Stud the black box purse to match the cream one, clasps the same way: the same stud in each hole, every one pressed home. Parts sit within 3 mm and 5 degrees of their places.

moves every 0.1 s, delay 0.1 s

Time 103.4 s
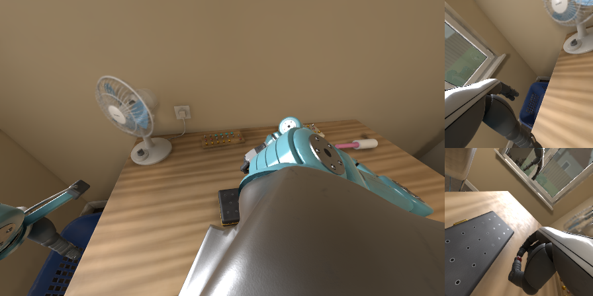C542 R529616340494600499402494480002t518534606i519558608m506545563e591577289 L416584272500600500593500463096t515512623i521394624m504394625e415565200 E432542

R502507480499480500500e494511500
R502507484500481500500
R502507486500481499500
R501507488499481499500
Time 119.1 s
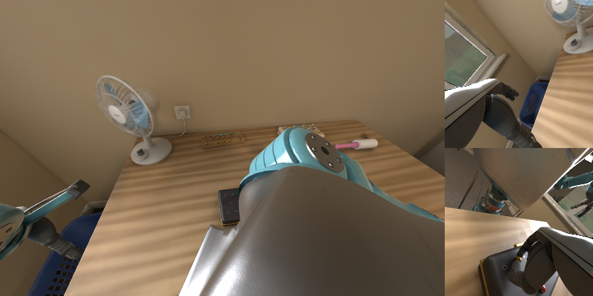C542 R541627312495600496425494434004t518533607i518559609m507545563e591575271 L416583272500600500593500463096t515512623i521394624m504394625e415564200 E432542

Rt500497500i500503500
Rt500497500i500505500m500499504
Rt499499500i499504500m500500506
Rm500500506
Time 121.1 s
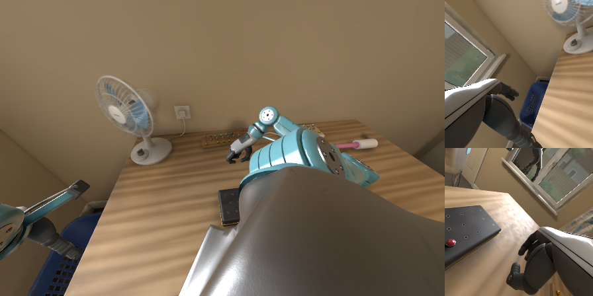C542 R514615356494600498404494474010t518529607i517565608m507544574e583579310 L416583272500600500593500463096t515512623i521394624m504394625e415564200 E432542

R472499549501513500500
R471499549501513500500
R469501548501513500500
R469502548501513500500
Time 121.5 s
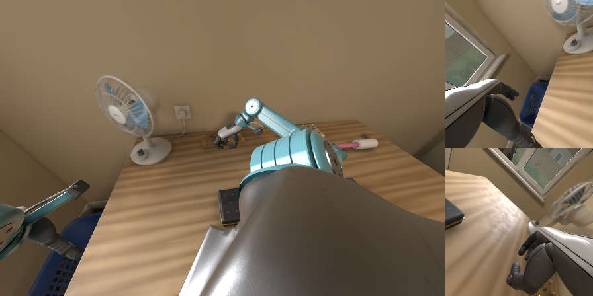C542 R502614377494600499401494492010t518529607i517565608m507544574e573577326 L416583272500600500593500463096t515512623i521394624m504394625e415564200 E432542

R471503548501512500500e473485532
R472505548501512500500
R471508547501513500500
R473513544501513500500
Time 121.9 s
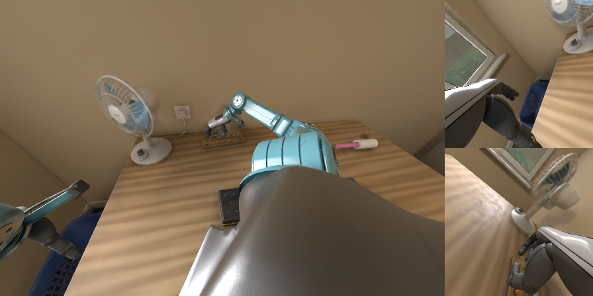C542 R489615396494600499401494509010t518529607i517565608m507544574e561571340 L416583272500600500593500463096t515512623i521394624m504394625e415564200 E432542

R476519540502513500500
R481523535502513500500
R485526527501513500500
R489526519501511500500
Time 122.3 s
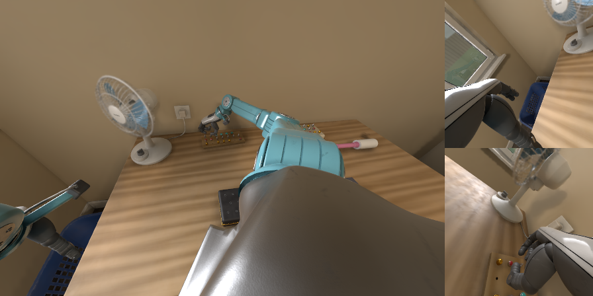C542 R480623412494600501404494528010t518529607i517565608m507544574e546568348 L416583272500600500593500463096t515512623i521394624m504394625e415564200 E432542

R492523512501509500500
R494516507501506500500
hold
hold
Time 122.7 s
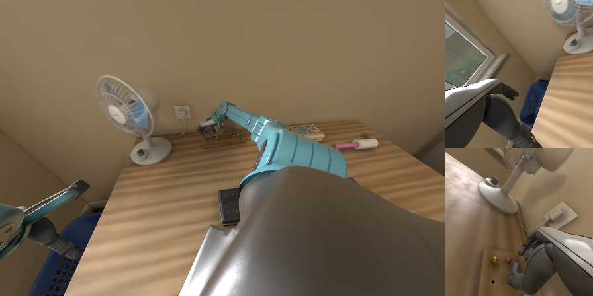C542 R477630417494600502408494539010t518529607i517565608m507544574e538572349 L416583272500600500593500463096t515512623i521394624m504394625e415564200 E432542

hold
R499507497
R497513495
R497514496
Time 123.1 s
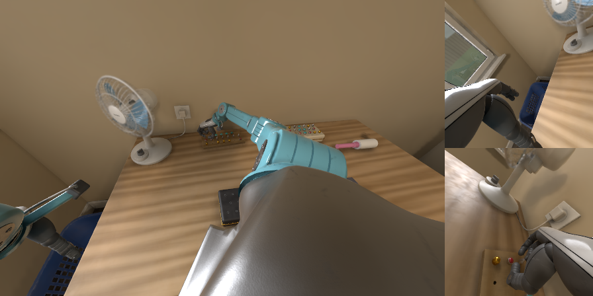C542 R477632416494600502408494539010t518529607i517565608m507544574e538573348 L416583272500600500593500463096t515512623i521394624m504394625e415564200 E432542

R497511500
R498509500
R499506500
R501503500
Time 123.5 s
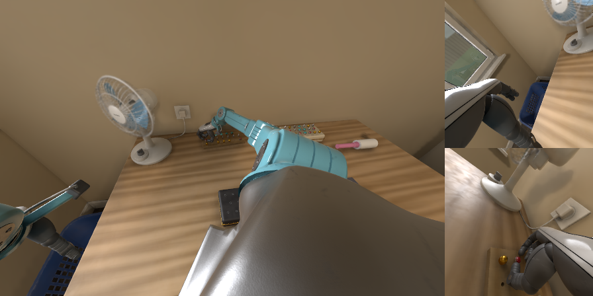C542 R476637416494600502408494539010t518529607i517565608m507544574e536575347 L416583272500600500593500463096t515512623i521394624m504394625e415564200 E432542

hold
Rt500499500
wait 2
Rt500504501i501494500
hold
Rt500504500i501494499
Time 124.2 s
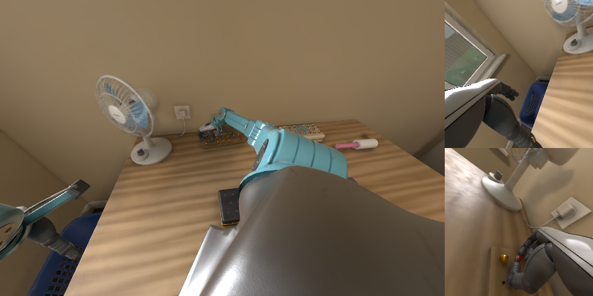C542 R476637416495600502408494539007t518531606i518562608m507544574e535576347 L416583272500600500593500463096t515512623i521394624m504394625e415564200 E432542

Ri501494500
Rt500498499i500499499
Rt500500499i500497498m500500499
Rt501503498i501496497m500500497
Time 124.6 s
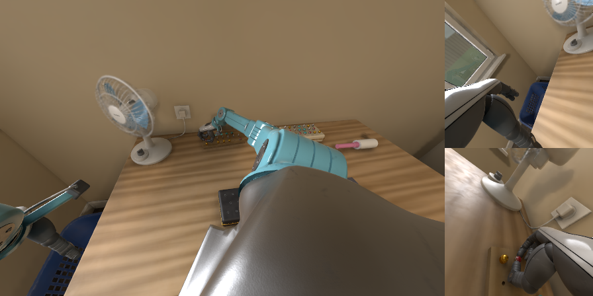C542 R476637416495600502408494539004t518532606i518559608m507544574e535576347 L416583272500600500593500463096t515512623i521394624m504394625e415564200 E432542

Rt501504498
R500497500t501505498i501495498m500500497
R500491499i501494498m500500497
R500482499500498500500m500500497
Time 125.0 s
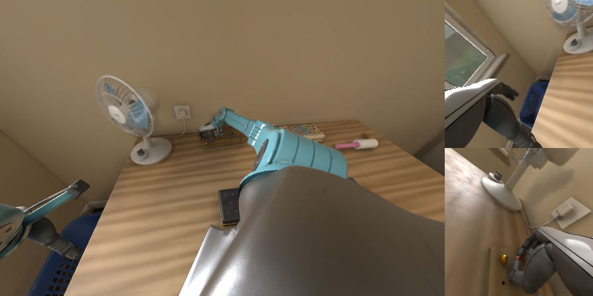C542 R476636416494600502408494539002t518534606i519558608m507544570e535576347 L416583272500600500593500463096t515512623i521394624m504394625e415564200 E432542

R500474500500495500500t500504498m500500497
R502466497500493500500m500500497
R506460491500490500500
R512464482500489500500m500500497
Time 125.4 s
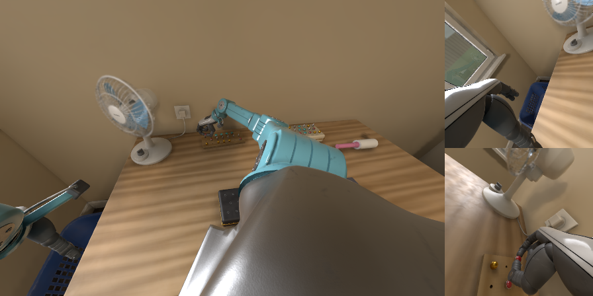C542 R476625415495600502405494532002t518534606i519558608m507544566e539571349 L416583272500600500593500463096t515512623i521394624m504394625e415564200 E432542

R519474473500489500500e533495492
R524485466499489500500
R529493461499489500500m500501498
R532497457499488500500
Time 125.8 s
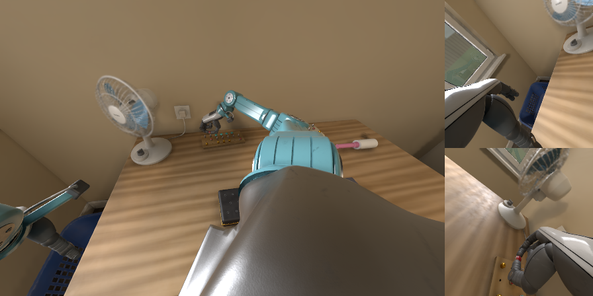C542 R484615403494600502401494516002t518534606i519558608m507544564e552568346 L416583272500600500593500463096t515512623i521394624m504394625e415564200 E432542

R534500455499488500500
R534500454499488500500
R534500455499488500500
R533500455499488500500
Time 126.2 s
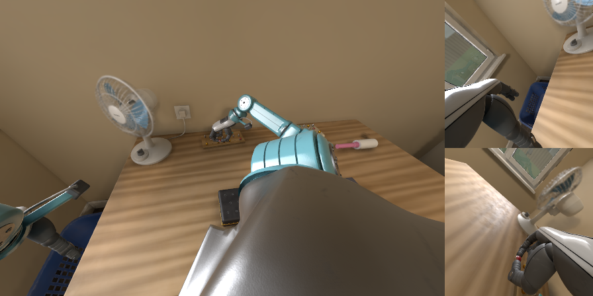C542 R498614384494600501400494499002t518534606i519558608m507545563e567575334 L416583272500600500593500463096t515512623i521394624m504394625e415564200 E432542

R533501456499488500500
R533502456499487499500
R533502456499487499500
R533501456499488500500e522500464
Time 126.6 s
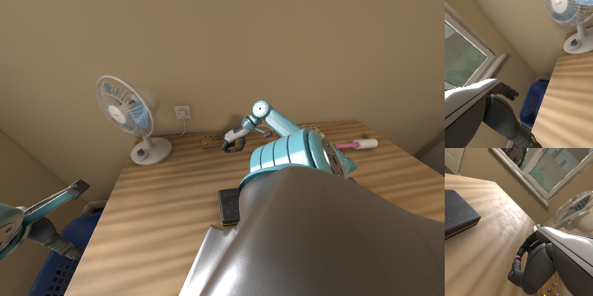C542 R512614366494600500402494481002t518534606i519558608m507545562e577580320 L416583272500600500593500463096t515512623i521394624m504394625e415564200 E432542

R533501454499488500500
R533501453499488500500
R533500453499488500500
R531501454499488500500
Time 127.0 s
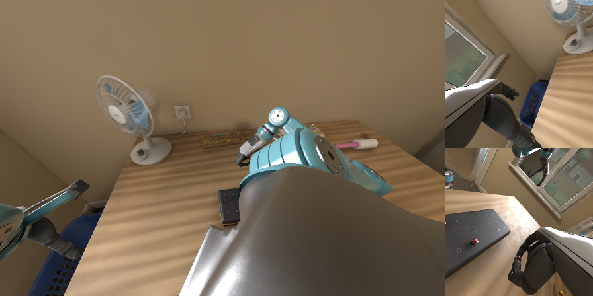C542 R526614347494600499407495464002t518534606i519558608m507545562e586579303 L416583272500600500593500463096t515512623i521394624m504394625e415564200 E432542

R530505455499487500500
R529510458499487500500
R525513465499488500500
R519514472499489500500
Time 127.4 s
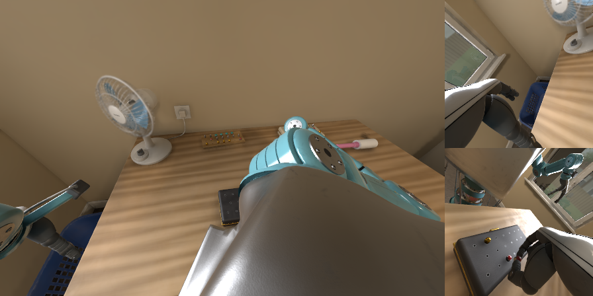C542 R538616329495600498415495448002t518534606i519558608m507545562e591577286 L416583272500600500593500463096t515512623i521394624m504394625e415564200 E432542

R514512480499491500500
R509509486499493500500e504491493
R505505493e505490497
hold
